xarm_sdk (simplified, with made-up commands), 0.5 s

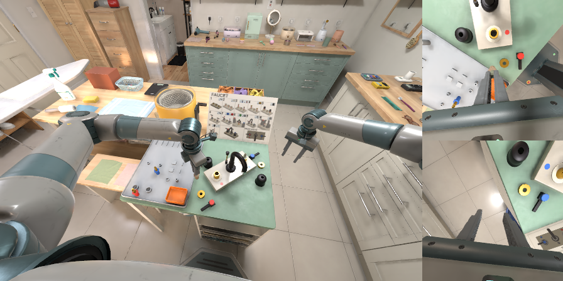R 672 -315 118, 0 0 -100, 55 84 0, 54. L 475 144 166, 1 0 -100, -73 -68 -1, 8. Base. Head 10 48. Camera 135 13 777, 66 12 -75, 17 -98 0
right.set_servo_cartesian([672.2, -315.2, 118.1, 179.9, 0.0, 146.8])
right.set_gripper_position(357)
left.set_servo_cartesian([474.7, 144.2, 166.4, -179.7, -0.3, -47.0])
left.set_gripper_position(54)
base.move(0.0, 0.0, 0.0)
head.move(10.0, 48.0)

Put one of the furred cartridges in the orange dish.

right.set_servo_cartesian([672.1, -314.8, 118.3, 179.9, 0.1, 146.8])
left.set_servo_cartesian([407.7, 247.9, 160.3, -179.9, 0.2, -47.0])
left.set_gripper_position(2)
